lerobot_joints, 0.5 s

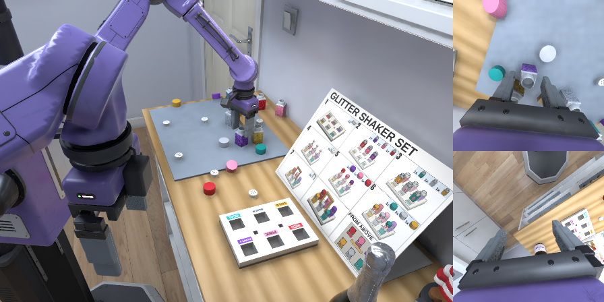R joints 169 65 48 124 -3 -128 98, 334 -261 323, 0 0 -100, 0 100 0, 94. L joints 151 31 -8 106 -20 -50 60, 460 406 69, 0 0 -100, -71 70 0, 54. Torso joints 730. Base. Camera 490 -527 654, -7 81 -59, 100 9 1
{"right_j1.pos": 168.9, "right_j2.pos": 65.2, "right_j3.pos": 48.3, "right_j4.pos": 123.9, "right_j5.pos": -3.1, "right_j6.pos": -128.3, "right_j7.pos": 97.6, "right_grip.pos": 100, "left_j1.pos": 151.0, "left_j2.pos": 31.0, "left_j3.pos": -8.3, "left_j4.pos": 106.3, "left_j5.pos": -20.2, "left_j6.pos": -50.1, "left_j7.pos": 60.3, "left_grip.pos": 57, "t1.pos": 729.8, "forward.pos": 0.0, "left.pos": 0.0, "turn_left.pos": 0.0}

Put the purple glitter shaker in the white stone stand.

{"right_j1.pos": 168.8, "right_j2.pos": 65.1, "right_j3.pos": 48.3, "right_j4.pos": 123.8, "right_j5.pos": -3.1, "right_j6.pos": -128.2, "right_j7.pos": 97.5, "right_grip.pos": 100, "left_j1.pos": 148.3, "left_j2.pos": 31.1, "left_j3.pos": -8.0, "left_j4.pos": 105.9, "left_j5.pos": -21.3, "left_j6.pos": -47.4, "left_j7.pos": 59.8, "left_grip.pos": 15, "t1.pos": 729.9, "forward.pos": 0.0, "left.pos": 0.0, "turn_left.pos": 0.0}
